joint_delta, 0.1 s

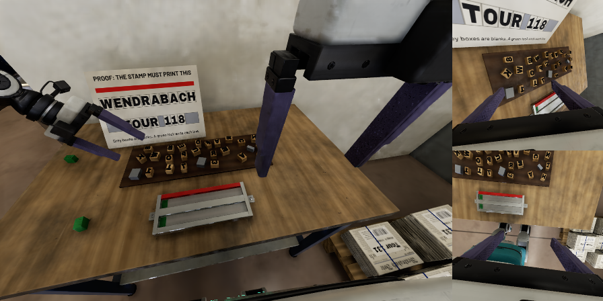R joints 112 36 -60 119 -50 115 -82, 270 -143 306, 0 0 -100, 0 -100 0, 128. L joints 73 58 -61 81 110 -84 23, 531 261 128, 9 -59 -80, -1 -81 59, 128. Torso joints 354. Base. Camera 150 -10 465, 69 -9 -72, -12 -99 0

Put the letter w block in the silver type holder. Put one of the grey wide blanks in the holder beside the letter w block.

R499501500501500499500500 L574430395467475492518500 B500500500
